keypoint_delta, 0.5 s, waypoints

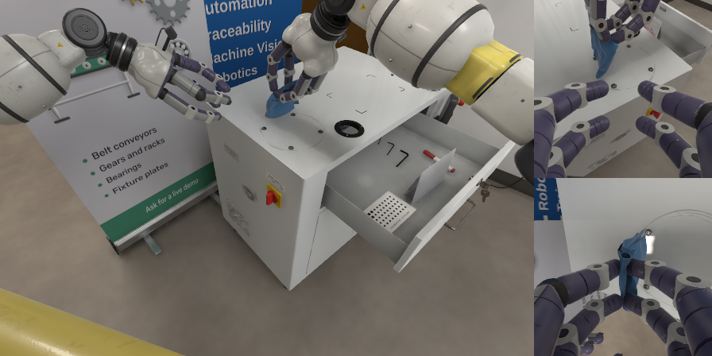R 54 413 799, -34 84 43, 53 54 -65, 0, tips 29 -12 235, 29 14 235, -29 11 235, -29 -13 234. L -142 419 727, 81 58 12, 15 0 -99, 40, tips 29 33 235, 29 -33 234, -29 -33 234, -29 33 235. Camera 1400, 0 71 70, 100 0 0

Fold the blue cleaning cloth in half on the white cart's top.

R501504498499500500499500500t501520490i500470485m500472486r500527487 L500500500t500500500m500500500r500500500
